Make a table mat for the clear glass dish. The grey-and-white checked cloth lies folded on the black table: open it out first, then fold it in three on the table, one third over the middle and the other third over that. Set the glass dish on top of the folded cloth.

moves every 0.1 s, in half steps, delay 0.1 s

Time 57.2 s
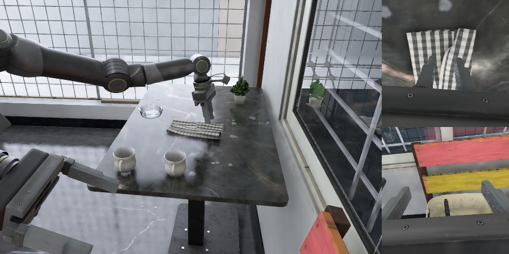C528 R472576330592538494493500400110e399618305 L520634515519598493464500407028e438584500

hold
hold
L499518496502500498500
L501540494504500497500
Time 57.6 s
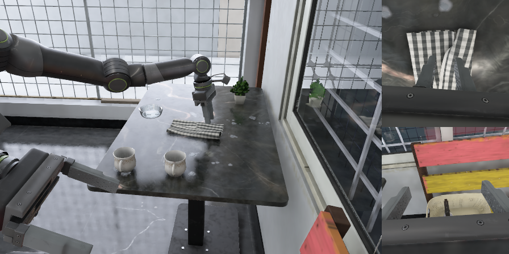C528 R472576330592538494493500400110e399618305 L520634515519598493464500407028e438584500

L501544494504500499500
L502534498504500499500
L500524498
L495518497
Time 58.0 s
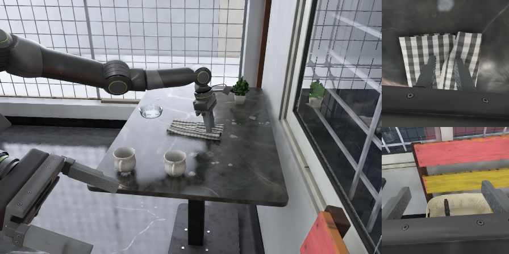C528 R472576330592538494493500400110e399618305 L521643515520598495464503407028e439585497

hold
L494502499
hold
hold
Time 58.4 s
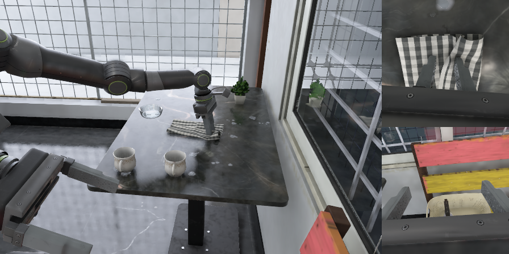C528 R472575330592538494493500400110e399618305 L521645514521598495464503407028e440585496

hold
L494500499500500500490
L494500499500500500490
L494500499500500500490
